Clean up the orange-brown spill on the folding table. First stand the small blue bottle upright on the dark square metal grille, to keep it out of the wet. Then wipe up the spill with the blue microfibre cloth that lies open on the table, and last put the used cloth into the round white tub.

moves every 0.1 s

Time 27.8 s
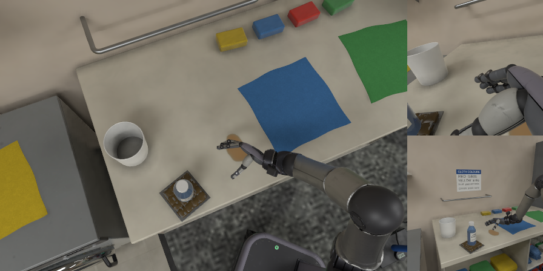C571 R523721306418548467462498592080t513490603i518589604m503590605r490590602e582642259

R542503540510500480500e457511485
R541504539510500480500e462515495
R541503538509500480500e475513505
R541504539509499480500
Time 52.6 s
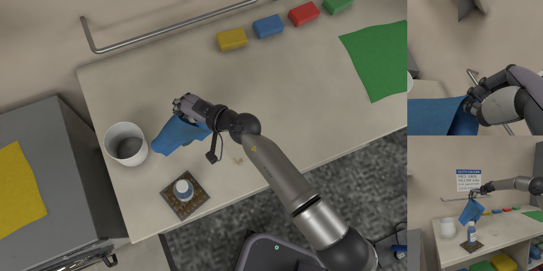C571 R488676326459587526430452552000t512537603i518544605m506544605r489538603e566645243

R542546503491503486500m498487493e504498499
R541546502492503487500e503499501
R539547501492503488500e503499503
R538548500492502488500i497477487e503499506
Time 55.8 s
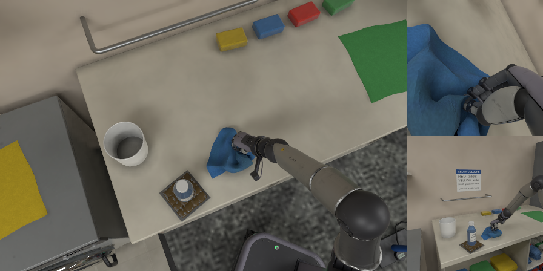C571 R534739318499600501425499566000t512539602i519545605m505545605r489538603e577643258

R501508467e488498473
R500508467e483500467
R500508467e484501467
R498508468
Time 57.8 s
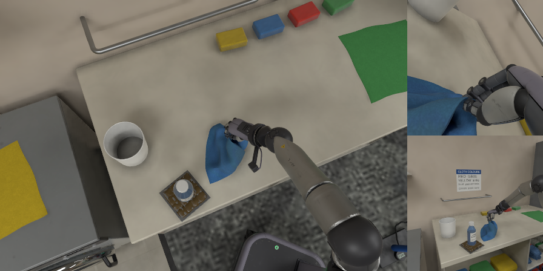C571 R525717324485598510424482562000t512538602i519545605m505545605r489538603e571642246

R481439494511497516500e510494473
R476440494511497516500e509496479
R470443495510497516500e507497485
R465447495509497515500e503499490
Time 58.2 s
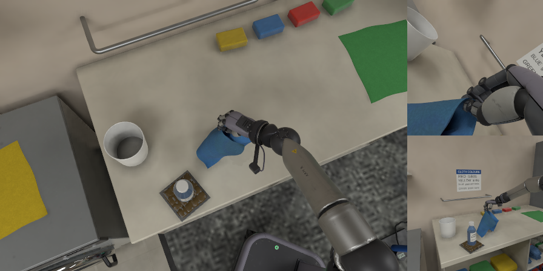C571 R516695323465591522428459556000t512538602i519545605m505545605r489538603e575640237

R459451496509497513500
R455454496509497512500
R452458496508497512500
R449461496507498511500e489504507
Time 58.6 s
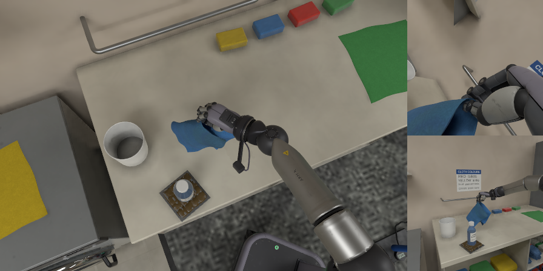C571 R500678323451582530433443548000t512538603i519544605m505545605r489538603e572641236

R448464496507498511500
R446465496507498511500
R445467497507498510500
R443469497507498510500
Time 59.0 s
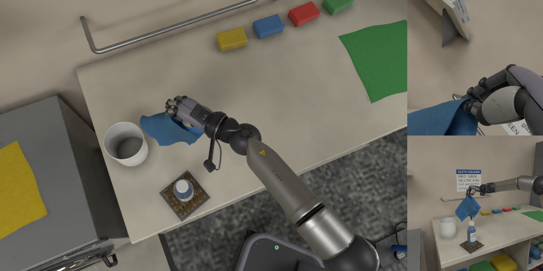C571 R480665322441572536440431541000t512538603i519544605m505544605r489538603e566644240

R442474497506498510500
R440479496506498509500
R438486497505498508500e465533525
R439492497505499507500e464539528
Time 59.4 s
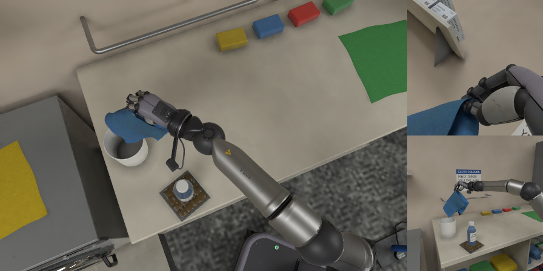C571 R459657322433563539447423534000t512537603i519544605m505544605r489538603e556653248

R449497498504499506500e469540527
R463498498e475536522
R479497498502500503500
hold
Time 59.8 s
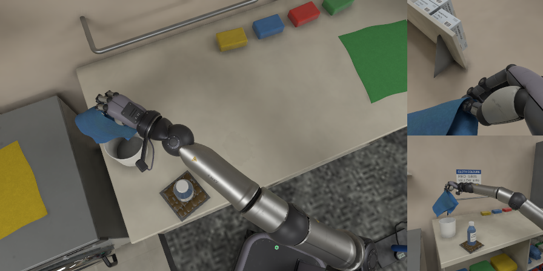C571 R444657322430559540450419531000t512537603i519544605m505544605r489538603e546665256

Rt507534476
hold
hold
hold
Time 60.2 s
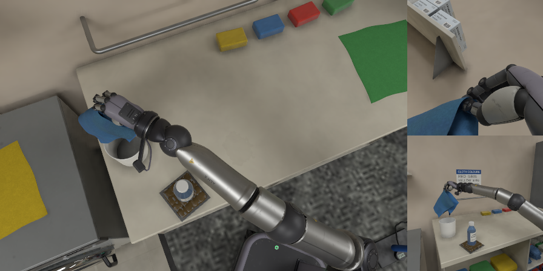C571 R443657322429558541451418531000t512537603i519544605m505544605r489538603e546666257

hold
hold
hold
hold
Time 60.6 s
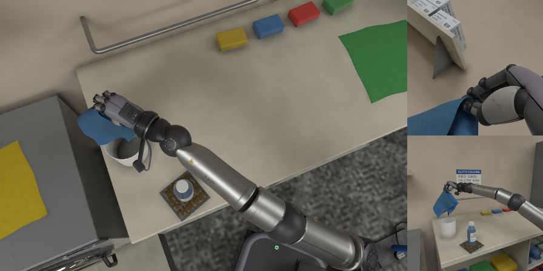C571 R443657322429558541451418531000t512537603i519544605m505544605r489538603e546666257

hold
hold
hold
hold
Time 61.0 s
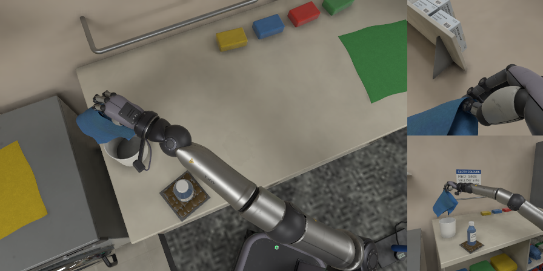C571 R443657322429558541451418531000t512537603i519544605m505544605r489538603e546666257

hold
hold
hold
hold
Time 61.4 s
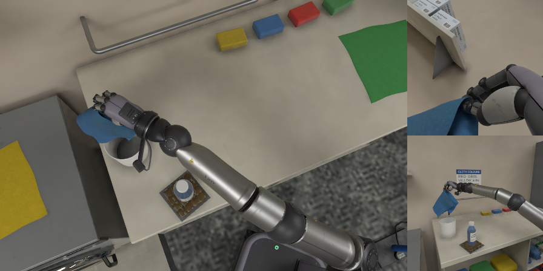C571 R443657322429558541451418531000t512537603i519544605m505544605r489538603e546666257

hold
hold
hold
hold
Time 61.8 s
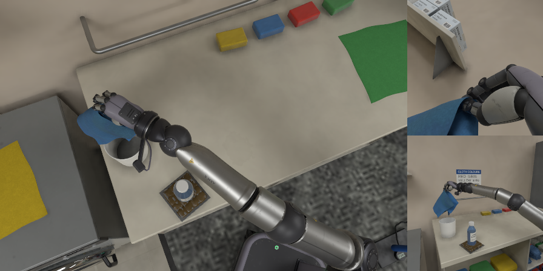C571 R443657322429558541451418531000t512537603i519544605m505544605r489538603e546666257

hold
hold
hold
hold
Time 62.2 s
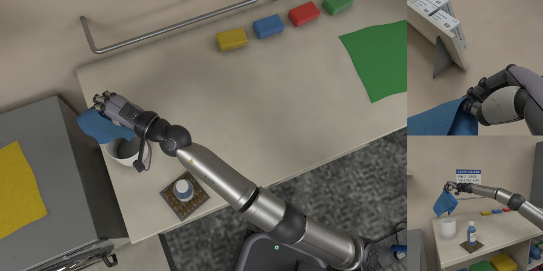C571 R443657322429558541451418531000t512537603i519544605m505544605r489538603e546666257

hold
R504498497499499498500
R509498496497499495500
R515496494495499490500
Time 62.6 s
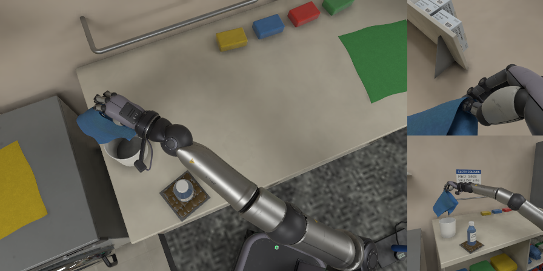C571 R444657322430560539449420531000t512537603i519544605m505544605r489538603e546665256

R520496493493500487500
R522496493493500485500
R522496494493500485500
R518497495494500488500
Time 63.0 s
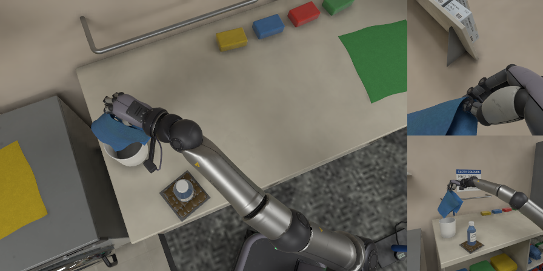C571 R451656319441574533436433538000t512538603i519544605m505544605r489538603e547663252

R514498496495500491500
R508498497
hold
hold
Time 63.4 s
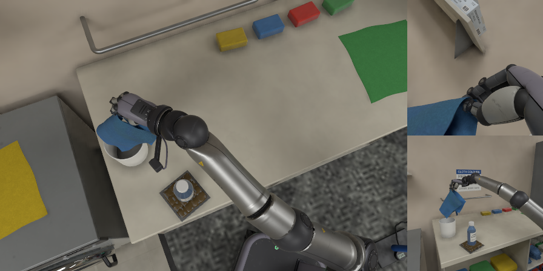C571 R455656318447580529431440541000t512538603i519544605m505545605r489538603e548662253

hold
hold
hold
R501499498
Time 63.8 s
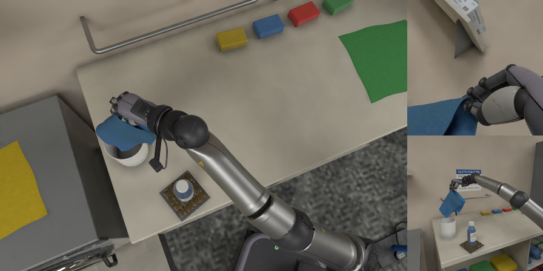C571 R455656318448580529431440540000t512538603i519544605m505545605r489538603e548662253

hold
R501498498
R501498498
hold
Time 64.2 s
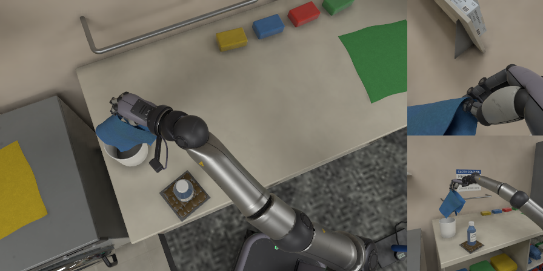C571 R455656318447580529431440540000t512538603i519544605m505545605r489538603e548662253

hold
hold
hold
hold
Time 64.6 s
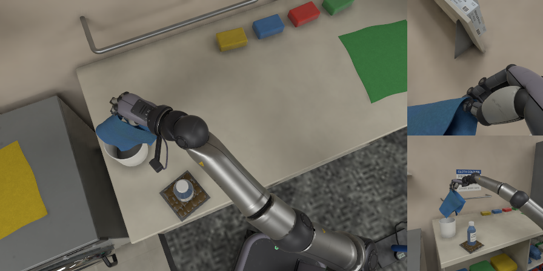C571 R455656318447580529431440540000t512538603i519544605m505545605r489538603e548662252

hold
hold
hold
hold
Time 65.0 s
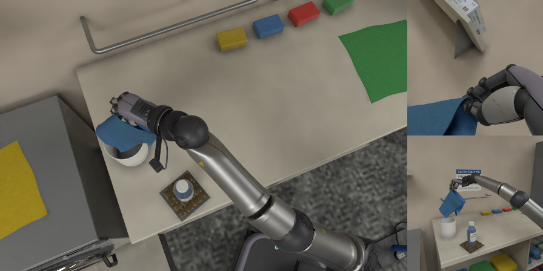C571 R455656318447580529431440540000t512538603i519544605m505545605r489538603e548662252

hold
hold
hold
hold
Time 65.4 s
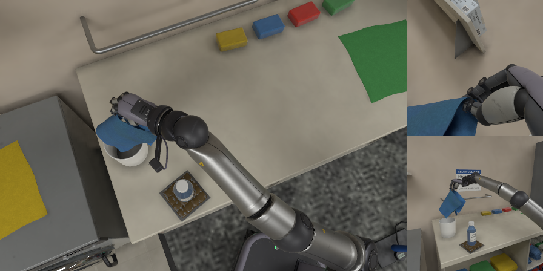C571 R455656318447580529431440540000t512538603i519544605m505545605r489538603e548662252

hold
hold
R500508499
R499518499
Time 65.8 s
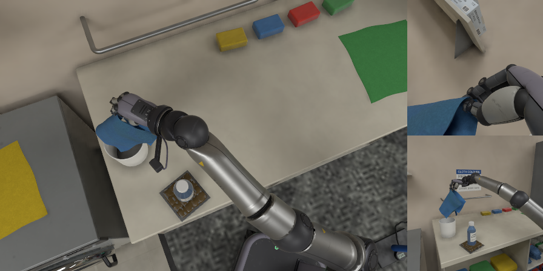C571 R455657318447580530431440540000t512538603i519544605m505545605r489538603e548662252

R497526500
R495529500
R489528502501500502500
R483524505502500504500
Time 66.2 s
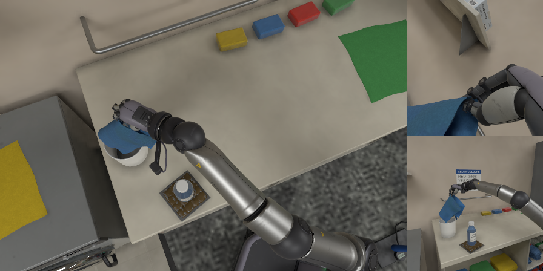C571 R453667319447579530432439540000t512538603i519544605m505545605r489538603e546662249

R476517507504500506500
R472512508504500507500
R474514506
R481520504501500501500
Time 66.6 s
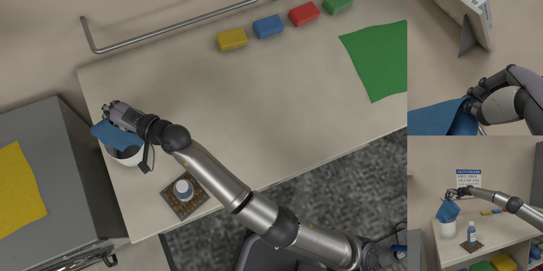C571 R443673322442574533436433538000t512538603i519544605m505544605r489538603e542671256

R490526501498499496500
R497529498497499493500
R501528496496499492500
R502524496496499493500
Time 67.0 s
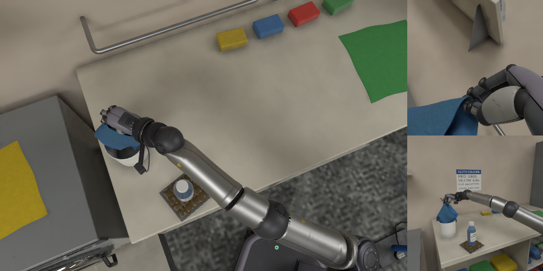C571 R441683323447579530431439539000t512538603i519544605m505545605r489538603e540676258

R502515497
R501506498499500498500
R501501498500500499500
R501499498
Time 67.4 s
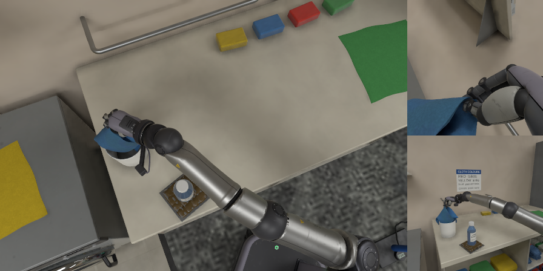C571 R441687322449582528429442540000t512538603i519544605m505545605r489538603e539677258

hold
hold
hold
hold
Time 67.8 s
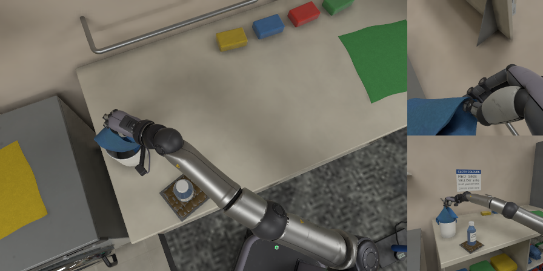C571 R441688322450582528429443540000t512538603i519544605m505545605r489538603e539677258

hold
hold
hold
hold
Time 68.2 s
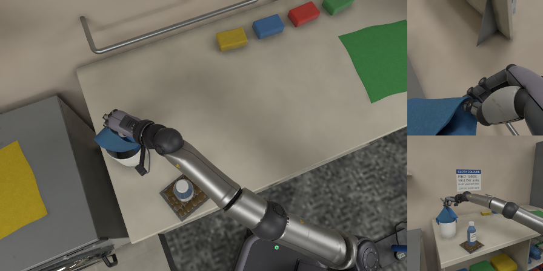C571 R441687322450582528429443540000t512538603i519544605m505545605r489538603e539677258

hold
R498496490500499500500
R494494481500498500500
R491492472500497500500
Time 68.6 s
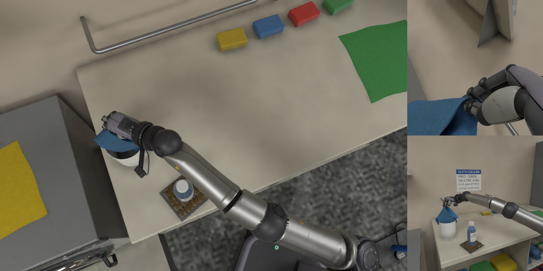C571 R440687320450582527428443540000t512538603i519544605m505545605r489538603e539677257

R489492468500496500500
R489492467500496500500
R488493466500496500500
R488495466500496500500
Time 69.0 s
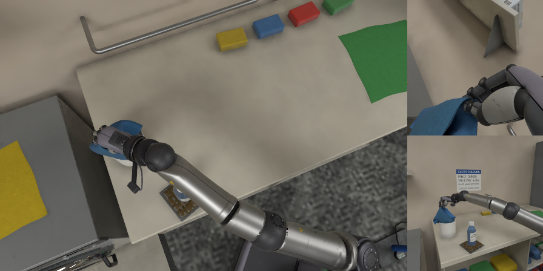C571 R436684308448582525426443536000t512538603i519544605m505545605r489538603e538676252

R488497465500496500500
R488499466500496501500
R489500467500496501500
R490500470499496500500
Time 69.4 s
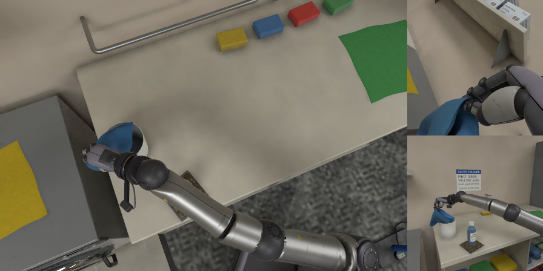C571 R431684298447582522425443533000t512538603i519544605m505545605r489538603e537677247

R492500475499497500500
R495500484500498500500
hold
hold
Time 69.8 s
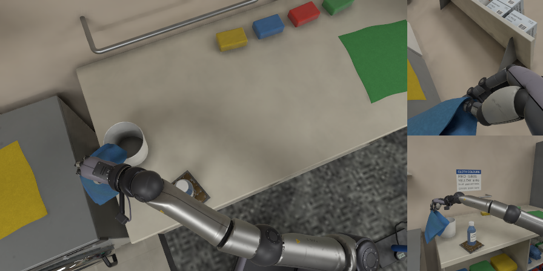C571 R428685290446582520424443531000t512538603i519544605m505545605r489538603e536678245

hold
R501499499
hold
hold
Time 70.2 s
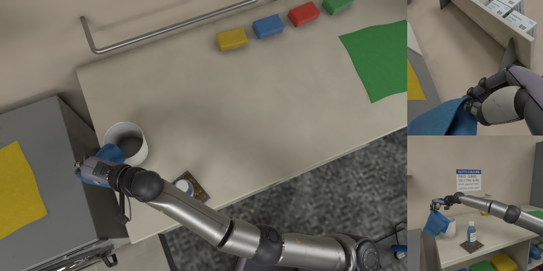C571 R428685290446582520424443531000t512538603i519544605m505545605r489538603e536678245

hold
hold
hold
hold
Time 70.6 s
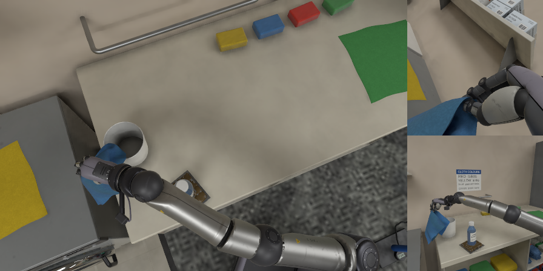C571 R428685290446582520424443531000t512538603i519544605m505545605r489538603e536678245

hold
hold
hold
hold
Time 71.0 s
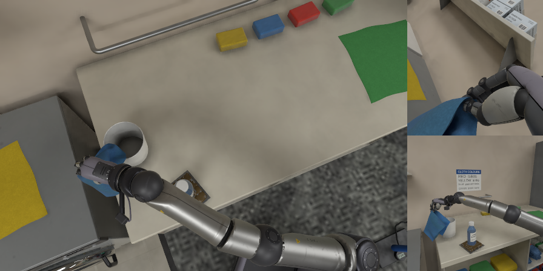C571 R428685290446582520424443531000t512538603i519544605m505545605r489538603e536678245

hold
hold
hold
hold
